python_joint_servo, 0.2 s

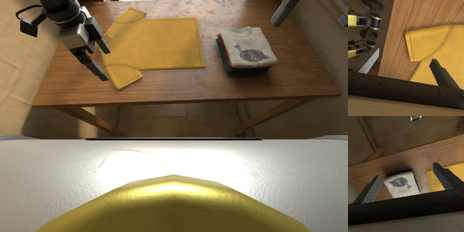R joints 116 61 -83 120 -63 109 -116, 326 -239 1101, 0 0 -100, 0 100 0, 110. L joints 93 59 -93 114 96 -85 -25, 394 221 932, -3 -10 -99, 98 17 -4, 110. Torso joints 382. Base. Head 0 69. Camera 96 0 1229, 36 0 -93, 0 -100 0
right.servo_j([2.028, 1.072, -1.449, 2.099, -1.098, 1.896, -2.020])
right.gripper.move(0.110)
left.servo_j([1.621, 1.030, -1.618, 1.998, 1.671, -1.492, -0.436])
left.gripper.move(0.110)
torso.move(0.382)
base.move(0.000, 0.000, 0.000)
head.move(0.000, 1.200)

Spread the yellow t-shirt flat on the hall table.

right.servo_j([2.029, 1.072, -1.449, 2.100, -1.097, 1.896, -2.019])
left.servo_j([1.690, 0.990, -1.699, 1.998, 1.649, -1.490, -0.480])
